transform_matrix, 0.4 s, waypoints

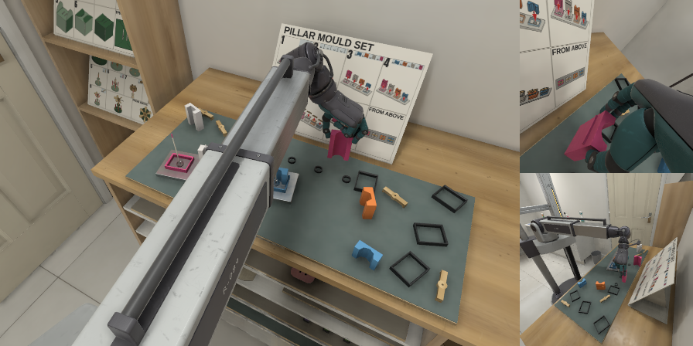R 764 218 125, 1 -1 -100, 52 -85 1, 51, tips 16 13 122, 24 79 123, 7 78 123, -8 28 64, -17 31 56. Base. Camera 158 -107 710, 46 49 -74, 70 -71 -3
matrix: 0.855 0.519 0.006 0.764 0.519 -0.855 -0.011 0.218 0.000 0.012 -1.000 0.125; gripper: 0.051; thumb: 0.016 0.013 0.122; index: 0.024 0.079 0.123; middle: 0.007 0.078 0.123; ring: -0.008 0.028 0.064; little: -0.017 0.031 0.056
base: 0.000 0.000 0.000

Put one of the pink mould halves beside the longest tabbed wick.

matrix: 0.860 0.511 0.006 0.744 0.511 -0.860 -0.011 0.270 -0.001 0.013 -1.000 0.166; gripper: 0.036; thumb: 0.016 0.030 0.118; index: 0.022 0.069 0.122; middle: 0.006 0.066 0.120; ring: -0.008 0.029 0.063; little: -0.016 0.031 0.056
